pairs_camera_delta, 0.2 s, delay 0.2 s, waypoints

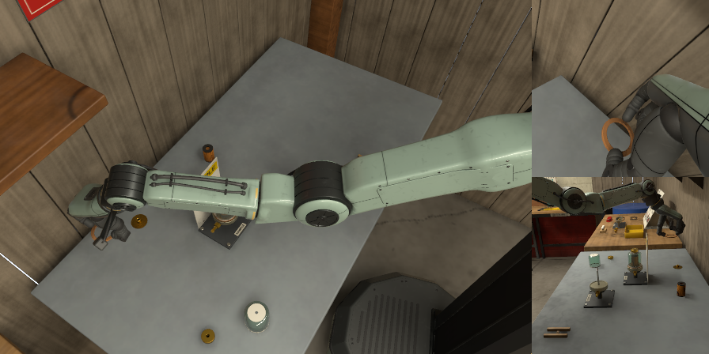R -365 121 948, -1 57 82, -92 -33 22, 30, tips 21 23 132, 21 90 134, 8 53 78, -13 51 70. Camera 974, 0 -57 -82

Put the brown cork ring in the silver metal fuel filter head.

position x=+27 y=+6 z=-15 rotation rx=-0.5 ry=+0.4 rz=+0.1 grip=-4 thumb thumb_x=+0 thumb_y=+2 thumb_z=+0 index index_x=+0 index_y=-2 index_z=+0 middle middle_x=+0 middle_y=+0 middle_z=+0 ring ring_x=+0 ring_y=+0 ring_z=+0
